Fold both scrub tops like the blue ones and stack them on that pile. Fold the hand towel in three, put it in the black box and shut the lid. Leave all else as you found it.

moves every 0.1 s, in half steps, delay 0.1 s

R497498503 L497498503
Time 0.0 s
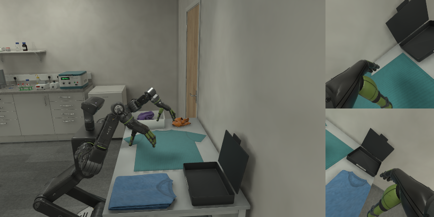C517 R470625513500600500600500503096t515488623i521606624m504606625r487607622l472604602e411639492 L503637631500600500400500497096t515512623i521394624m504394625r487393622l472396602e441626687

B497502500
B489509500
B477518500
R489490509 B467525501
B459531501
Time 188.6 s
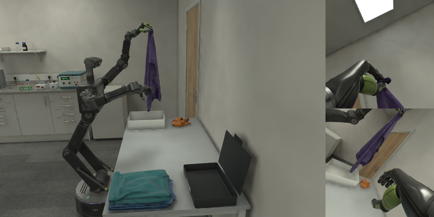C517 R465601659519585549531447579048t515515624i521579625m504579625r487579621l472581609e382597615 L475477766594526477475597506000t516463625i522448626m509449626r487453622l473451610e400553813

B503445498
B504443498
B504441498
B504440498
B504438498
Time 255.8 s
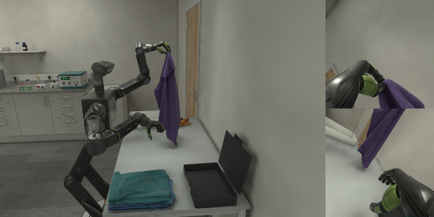C517 R483646587516596522559473576070t515505624i521589625m504590626r487590621l472592608e415618501 L512521680580560508440580494000t515465624i522451625m508451625r488453622l472451609e459576719

R482496447495512506500 L507472440498500496500
R482496450493512504500 L505476439
R480498451494512503500 L507484438501500496500
R482498452496510504500 L507492438e503484459
R485498455496506504500 L507498438500502497500e502488460
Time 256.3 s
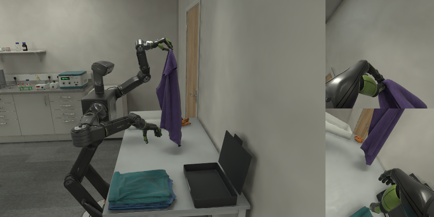C517 R479646572515598516568479570070t515505624i521589625m504590626r487590621l472592608e401605498 L515515663581558508443582494000t515465624i522451625m508451626r488453622l472451609e461568705

R486498457497504503500 L504498438499504499500
R486496457496504502500 L504498435500506500500
R486494457496504502500 L502500433500506500500
R486496459499504501500 L502502433
R486498462499504501500 L501502435499504499500
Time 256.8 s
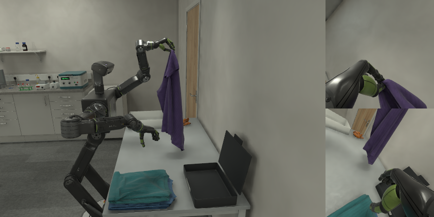C517 R475645560513598512571482568070t515505624i521589625m504590626r487590621l472592608e390595498 L517516644581558505442582496000t515465624i522451625m508451626r488453622l472451609e461566693

R486498465497504503500 L500502436499504499500
R486498468497504503500 L501504438501504499500e495490459
R488498469497504503500 L503506439501504499500e488482466
R489500471497504503500 L503506442500504500500e484478474
R491500478 L500506453499504499500e484478482
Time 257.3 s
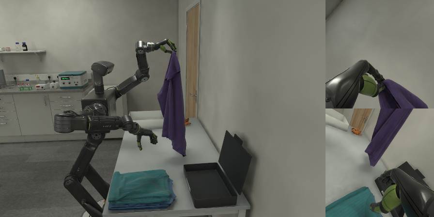C517 R473646551511599510574485565070t515505624i521589625m504590626r487590621l472592608e383589500 L519517628582557503443582498000t515465624i522451625m508451626r488453622l472451609e460563682

R494498486499502501500 L498504468e487482490
R496498496 L498504487500502500500e493492493
Le497498494
R499496501
R499496501
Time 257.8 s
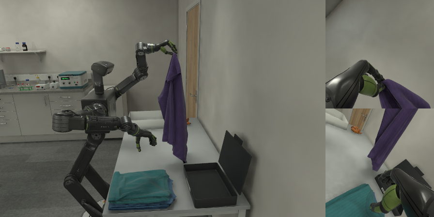C517 R471646547510599509575486564070t515505624i521589625m504590626r487590621l472592608e380588501 L519519620582557501443582499000t515465624i522451625m508451626r488453622l472451609e457559680

hold
hold
hold
L496496504
hold
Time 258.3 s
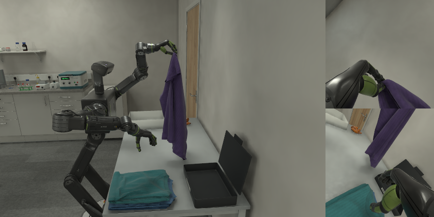C517 R471646547510599509575486564070t515505624i521589625m504590626r487590621l472592608e380588501 L519519620582557501443582499000t515465624i522451625m508451626r488453622l472451609e457559680

hold
hold
hold
L496510504e500498508
L496526504499500501500e502498518
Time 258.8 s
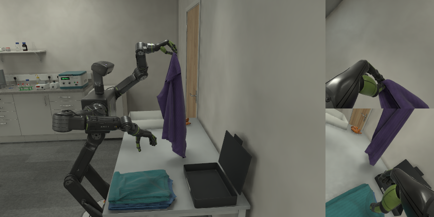C517 R471646547510599509575486564070t515505624i521589625m504590626r487590621l472592608e380588501 L519519620582557501443582499000t515465624i522451625m508451626r488453622l472451609e457559680

L497542506499500504500e509510520
L500554506e518524519
L502562507500500506500
L502562510500500506500
L499560513500500506500
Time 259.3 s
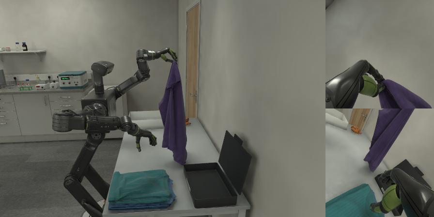C517 R472646547510599509575486564070t515505624i521589625m504590626r487590621l472592608e380588501 L520533621580560501440580499000t515465624i522451625m508451626r488453622l472451609e460563686

L500558517500500506500
L499554527500500506500
L498552534500500506500e511528535
L500550538500500506500e508526538
L500548541499500507500
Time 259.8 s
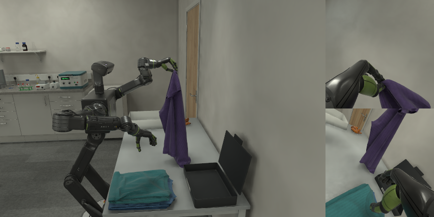C517 R471646547510599509575486564070t515505624i521589625m504590626r487590621l472592608e380588501 L520549627577564501436577499000t515465624i522451625m508451626r488453622l472451609e465573694

L501544542499500507500
L501544542500500506500
L501544542500500506500
L503544544500500506500
L501542545500500506500
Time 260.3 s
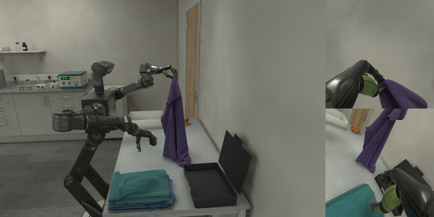C517 R472646547510599509575486564070t515505624i521589625m504590626r487590621l472592608e380588501 L521562637573568500432573499000t515465624i522451625m508451626r488453622l472451609e466582705

L500540547e493526545
L501538548500500506500
L501540551500500506500
L503540552500500506500
L503538552500500506500
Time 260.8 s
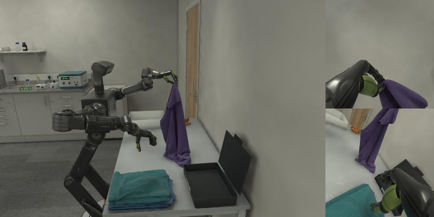C517 R471646547510599509575486564070t515505624i521589625m504590626r487590621l472592608e380588501 L522574650570571500429570499000t515465624i522451625m508451626r488453622l472451609e465590718

L501538548500500506500
L500538547
L501536548499500504500
L500536550500500506500
L500538550500500506500
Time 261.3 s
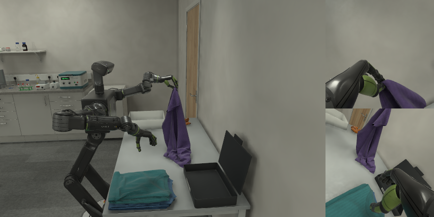C517 R471646547510599509575486564070t515505624i521589625m504590626r487590621l472592608e380588501 L523585663567574500426567498000t515465624i522451625m508451626r488453622l472451609e460599729

L500540550500500506500
L501540548
L501540548499500504500
L501542548500500506500
L501540551500500506500
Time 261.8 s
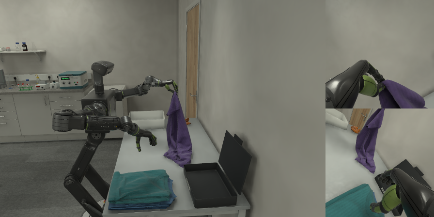C517 R471646547510599509575486564070t515505624i521589625m504590626r487590621l472592608e380588501 L524596675564577500423564499000t515465624i522451625m508451626r488453622l472451609e452606740

L501540551
L501538551499500504500
L500538550500500506500
L500536550500500506500
L500538547
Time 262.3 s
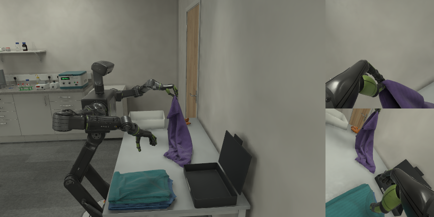C517 R471646547510599509575486564070t515505624i521589625m504590626r487590621l472592608e380588501 L525607688560580500420560499000t515465624i522451625m508451626r488453622l472451609e441612749

L500538547500500503500
L500532538502500504500
L499522527500500503500
L498510514
hold
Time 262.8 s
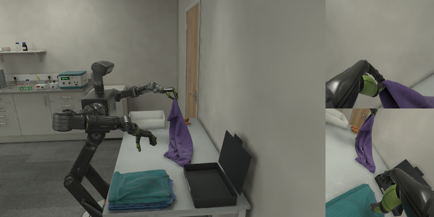C517 R471646547510599509575486564070t515505624i521589625m504590626r487590621l472592608e381588501 L525616698558582500418558499000t515465624i522451625m508451626r488453622l472451609e432615755

hold
L497498500
hold
hold
hold
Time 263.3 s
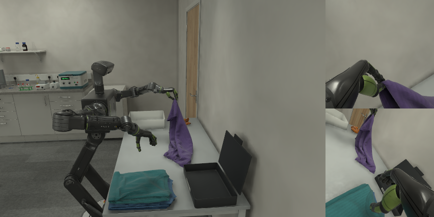C517 R472646547510599509575486564070t515505624i521589625m504590626r487590621l472592608e381588501 L525616698558582500418558499000t515465624i522451625m508451626r488453622l472451609e432615755

L499498499
hold
hold
hold
hold
hold
L497498503
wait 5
R508502518500504500500t500505500i500494500m500495500r500495500l500496501
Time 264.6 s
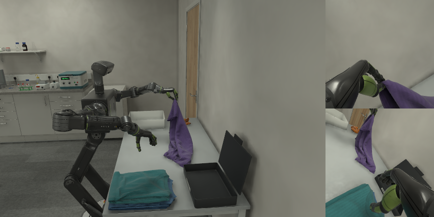C517 R472646547510599509575486564070t515505624i521589625m504590626r487590621l472592608e381588501 L525616698558582500418558499000t515465624i522451625m508451626r488453622l472451609e432615755

R521506536500508500500t500512500i500488500m500488500r500488500l500488501
R533516556499510501500t500507500i500493500m500492500r500493500l500491501e562540487
R540522571497514503500t500510499i500495500m500498499r500494500l500495500e583574485
R545524578497516503500t500502500i500497500m500497500r500497500l500498500
R543524577497518500500t500502500i500498500m500498500
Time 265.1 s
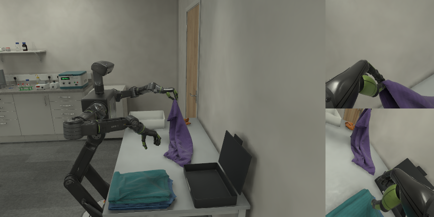C517 R479650560509599507581489558050t515515624i521580625m504581625r487580621l472582610e393597498 L525616698558582500418558499000t515465624i522451625m508451626r488453622l472451609e432615755

R539524575499518499500t501516498i500490499m500492499
R535522577499518499500t500501500i500499500m500499500
R533526581499518501500m500499500
R531530584497520503500t499492501
R528532584497520503500
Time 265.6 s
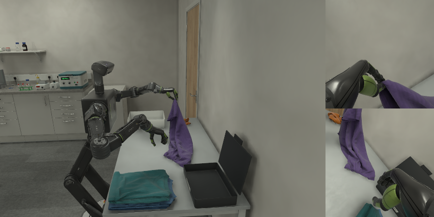C517 R490658581508600505590491543043t515519624i521576625m504577625r487578621l472580610e420625504 L525616698558582500418558499000t515465624i522451625m508451626r488453622l472451609e432615755

R525534584499520501500
R522536581500520500500
R521538580499522501500
R516538579499522501500
R515538577499520501500
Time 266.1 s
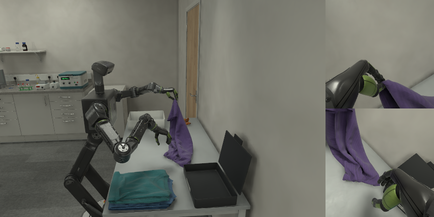C517 R497668603506600502597494525045t515517625i521577625m504577625r487578621l472580610e441644525 L525616698558582500418558499000t515465624i522451625m508451626r488453622l472451609e432615755

R510532562500516500500
R504522545499510499500
R501512523499506499500
R499502507500502500500
hold
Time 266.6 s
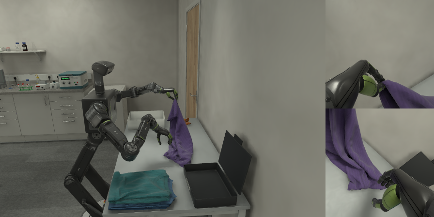C517 R500674616506600500599494514045t515517625i521577625m504577625r487578621l472580610e449652542 L525616698558582500418558499000t515465624i522451625m508451626r488453622l472451609e432615755

R498498496
hold
hold
R498498496
hold
R498498496
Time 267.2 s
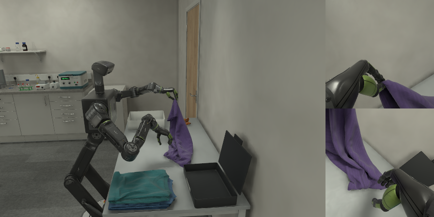C517 R500675616506600501599494514045t515517625i521577625m504577625r487578621l472580610e449652542 L525616698558582500418558499000t515465624i522451625m508451626r488453622l472451609e432615755

R497498497
hold
hold
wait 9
R501504501500506500500t500503500i500498500m500498500r500498500
R506512505500514500500t500505499m500499500r500495500l500495500
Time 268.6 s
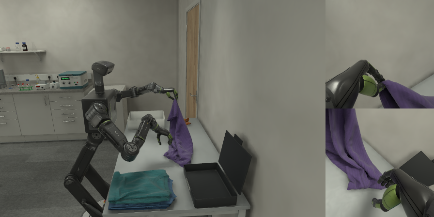C517 R500675615506600501599494514045t515517625i521577625m504577625r487578621l472580610e449652542 L525616698558582500418558499000t515465624i522451625m508451626r488453622l472451609e432615755

R513520510500522500500t501518497i500492499m500496499
R517524514500526500500t500506499i500498500m500499500e512510536
R517526514501530501500t501517496i500491498m500494499
R517526514501530501500t500499500i500499500m500499500
R516526515500530500500t499492502i500501501m500499501
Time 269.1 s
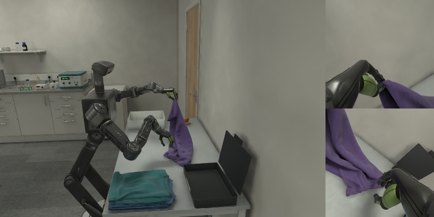C517 R504680619505600500600495494028t516529623i521571625m504574625r487573622l472575610e451654550 L525617698558582500418558499000t515465624i522451625m508451626r488453622l472451609e432615755

R517526516500532500500t499488503m500501501
R519528515500532500500
R517528514500528500500
R514522511500522500500
R509514508500518500500
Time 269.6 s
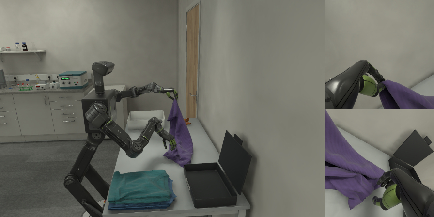C517 R509688623503600499594496466035t515522624i521572626m504573625r487573622l472575610e452658563 L525616698558582500418558499000t515465624i522451625m508451626r488453622l472451609e432615755

R503506503
hold
hold
hold
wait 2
R499506499
